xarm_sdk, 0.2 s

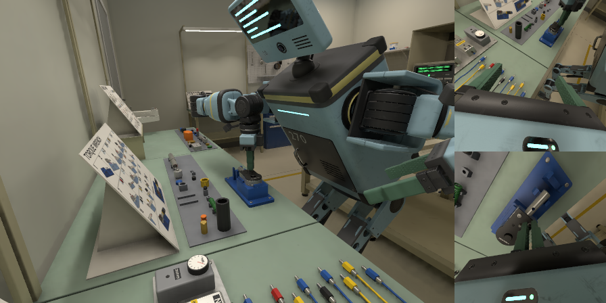R 313 -42 85, 0 -1 -100, -58 -82 1, 7. L 274 405 195, 34 -75 -58, -91 -41 0, 110. Base. Camera 631 651 368, -31 -91 -28, -94 34 -6
right.set_servo_cartesian([313.1, -41.7, 85.1, 179.3, -0.3, -35.2])
right.set_gripper_position(54)
left.set_servo_cartesian([274.3, 405.4, 195.2, -179.5, -54.9, -66.3])
left.set_gripper_position(850)
base.move(0.0, 0.0, 0.0)

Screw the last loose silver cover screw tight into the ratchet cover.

right.set_servo_cartesian([313.4, -40.9, 85.1, 179.8, -0.1, -42.2])
right.set_gripper_position(3)
left.set_servo_cartesian([274.1, 405.7, 195.0, -179.6, -54.9, -66.3])
